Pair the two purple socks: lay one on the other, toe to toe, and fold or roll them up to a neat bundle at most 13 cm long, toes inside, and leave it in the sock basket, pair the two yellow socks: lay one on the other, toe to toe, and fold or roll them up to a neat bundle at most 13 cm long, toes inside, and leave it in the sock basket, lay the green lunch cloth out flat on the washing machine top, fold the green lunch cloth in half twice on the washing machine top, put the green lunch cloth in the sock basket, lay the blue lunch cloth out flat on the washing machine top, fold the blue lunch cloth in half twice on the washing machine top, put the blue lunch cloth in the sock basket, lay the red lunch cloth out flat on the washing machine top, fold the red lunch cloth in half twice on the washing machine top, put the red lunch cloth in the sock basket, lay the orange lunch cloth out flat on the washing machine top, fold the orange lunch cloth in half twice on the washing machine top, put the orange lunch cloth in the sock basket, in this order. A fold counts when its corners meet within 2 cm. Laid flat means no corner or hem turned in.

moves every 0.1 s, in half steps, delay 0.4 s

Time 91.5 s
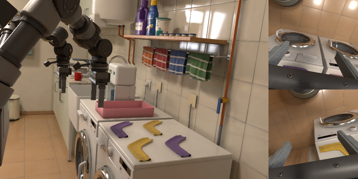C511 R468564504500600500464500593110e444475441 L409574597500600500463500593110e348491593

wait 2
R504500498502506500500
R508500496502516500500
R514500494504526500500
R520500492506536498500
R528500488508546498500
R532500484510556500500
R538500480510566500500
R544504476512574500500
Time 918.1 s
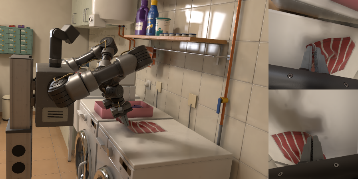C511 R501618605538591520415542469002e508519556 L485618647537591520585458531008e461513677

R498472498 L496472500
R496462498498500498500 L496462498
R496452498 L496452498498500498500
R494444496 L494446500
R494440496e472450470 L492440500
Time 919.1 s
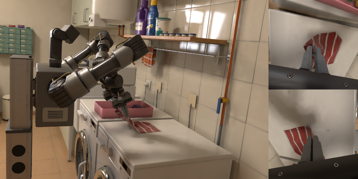C511 R500603604538590519415543469002e503508550 L484603646538590519585458532008e452503680

R488442496 L488440496
R486440494498500500500 L486438496498502500500
R484436492498502500500 L484436494
R482436492496502500500 L482436494498500500500
R480438494 L478438492498500500500
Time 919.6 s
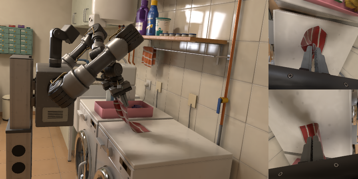C511 R497586603539591517415542469002e493496542 L481586645538591517585458531008e439491683

R478438492e458466476 L478440492
R476442492498500500500e458468476 L478442492
R476444490e460472478 L476444490498500500500
R476450490498502502500e466478480 L476448490
R476454490 L476454492498500502500
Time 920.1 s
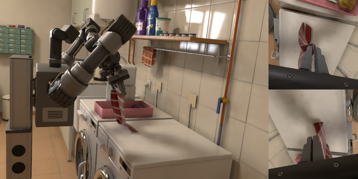C511 R492570601539591516415542469002e484488535 L477570644539591515585458531008e426485686

R474458490498500502500 L474458492e460484496
R472462490 L470462490500500502500e460484494
R466464488498500502500 L466462486500500504500e460484494
R464464486 L464464486
R464468486498500504500 L464468488498500504500
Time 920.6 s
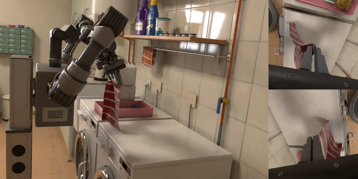C511 R486558599538591514414541469002e475482529 L471558642538591514586459532008e416480686

R468472486 L468472488
R476480490 L476480492
R484488494498502502500 L484488494500500502500
R492494496 L492494496
hold
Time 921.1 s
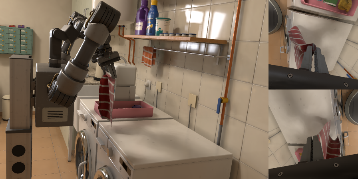C511 R477549596536592514413538468002e468479525 L462549638536592513587462532008e407476685

hold
L500500500
hold
hold
hold
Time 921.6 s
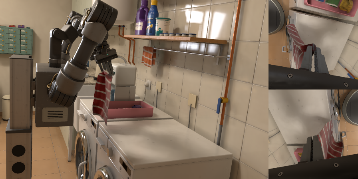C511 R475547595535593513413537468002e466478524 L460547637535593513587463532008e405476685

hold
hold
hold
hold
hold
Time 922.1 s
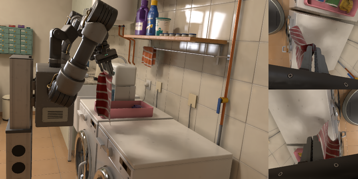C511 R475548595535593513413537468002e466478524 L460547637535593513587463532008e405476685

hold
hold
hold
hold
hold
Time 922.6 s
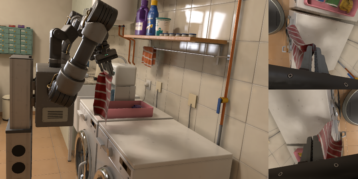C511 R475548595535593513413537468002e466478524 L460547637535593513587463532008e405476685

hold
hold
R498500500 L498500500500504500500
L498500500500508500500
R496502500500500502500 L496502502500516502500
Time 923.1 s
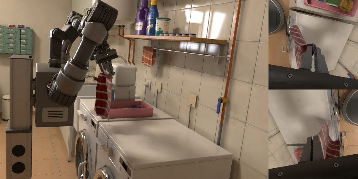C511 R475548595535593513413537468002e466478524 L460547637535593513587463532008e405476685

R494502500 L494502502500522502500e506510526
R492504500498500502500 L492502502500530502500e516518536
R492504500498500502500 L492504502500534502500
R490504502498500504500 L490504502500536504500
R490504500498500504500 L488504502500538504500
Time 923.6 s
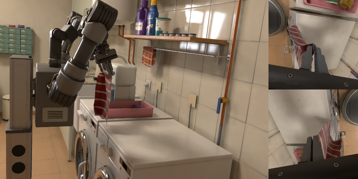C511 R474548595534593513413537468002e467478524 L459548637535593509590463523008e405477688

R490504498498500504500 L488504500500540504500
R490504500 L488504500500540504500
R490504500498500504500 L490504502500540504500
R490504500 L490504502500536504500
R492504500 L490504502500532502500
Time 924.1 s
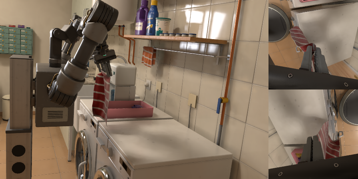C511 R472549595532594512412534468002e467478525 L457549638534594499594466497008e407481696

R492504498500500502500 L492502502500526502500
R494502498 L494500502500520502500
R496502498498500502500 L496500500500512502500
hold
hold
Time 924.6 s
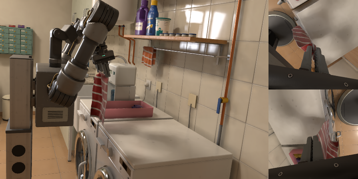C511 R470550595530595511411532467002e467478526 L454550638530595489588468465009e407486706

hold
hold
hold
hold
hold
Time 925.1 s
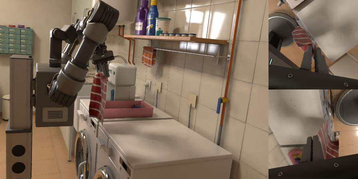C511 R469550595529595511411531467002e467478526 L454550638528595487586469460009e408487707

hold
hold
hold
hold
R498506500 L496506502502502502500
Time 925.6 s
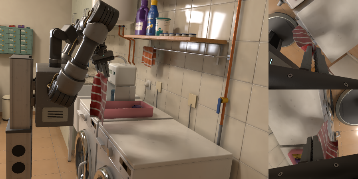C511 R469550595529595511411531467002e467478526 L454550638528595487586469460009e408487707

R494514502498500502500 L492514504502506504500e498502504
R490524504498500506500 L488526506502508504500
R488532506498502506500 L484532508502510506500
R488536504498500506500 L486534506504510506500
R492534502498500504500e512506516 L490532506504508504500
R502526502 L500528504
R512522502 L510522504500500500500
